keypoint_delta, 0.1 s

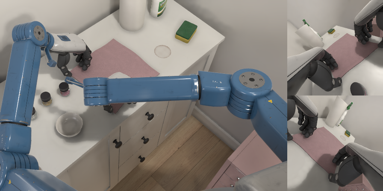R -22 1080 661, 0 100 0, 54 0 84, 45, tips 21 33 177, 30 99 178, 6 100 178, -18 100 173, -39 103 155. L -181 1078 803, 5 100 -5, -77 1 -64, 44, tips 21 -34 176, 30 -99 178, 6 -100 178, -18 -100 173, -39 -103 155. Camera 1908, 6 84 54, 100 -8 0

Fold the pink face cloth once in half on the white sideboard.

R501512499497500497502500505t500500500i500500500m500500500r500500500l500500501 L501512499496501498503501504t500500500i500500500m500500500r500500500l500500501
